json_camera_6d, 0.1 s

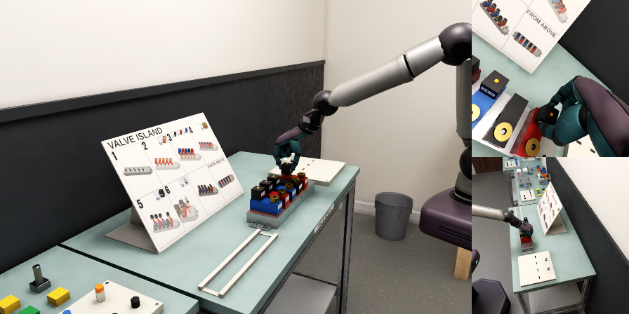R 164 29 1161, 3 95 30, -87 -13 48, 14, tips 15 27 124, 15 66 125, 6 45 63, -10 43 56, -22 42 51. Base. Camera 472, -3 -96 -29
{"arm": {"position": [0.164, 0.029, 1.161], "rotation": [-0.492, 0.274, -0.827, -0.870, -0.126, 0.476], "gripper": 0.014, "thumb": [0.015, 0.027, 0.124], "index": [0.015, 0.066, 0.125], "middle": [0.006, 0.045, 0.063], "ring": [-0.010, 0.043, 0.056], "little": [-0.022, 0.042, 0.051]}, "base": [0.000, 0.000, 0.000]}

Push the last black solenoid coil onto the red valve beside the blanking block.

{"arm": {"position": [0.164, 0.032, 1.162], "rotation": [-0.492, 0.274, -0.826, -0.870, -0.124, 0.477], "gripper": 0.000, "thumb": [0.015, 0.043, 0.119], "index": [0.017, 0.050, 0.120], "middle": [0.006, 0.045, 0.063], "ring": [-0.010, 0.043, 0.055], "little": [-0.022, 0.042, 0.051]}, "base": [0.000, 0.000, 0.001]}
